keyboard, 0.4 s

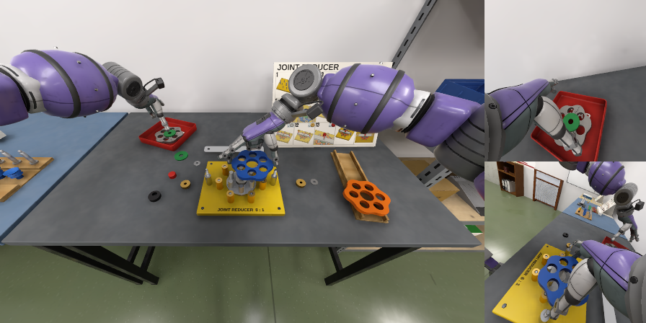R 38 321 315, -1 97 -25, -100 0 2, 96, tips 12 -9 123, 27 143 98, 5 120 123, -10 35 63. L -298 331 555, 20 97 11, 42 1 -91, 96, tips 14 7 124, 27 -143 98, 4 -135 117, -10 -35 63. Base. Head 0 45. Camera 419, 0 71 71, 100 0 0

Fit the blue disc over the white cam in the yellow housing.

R> a26 f23 s5 q4
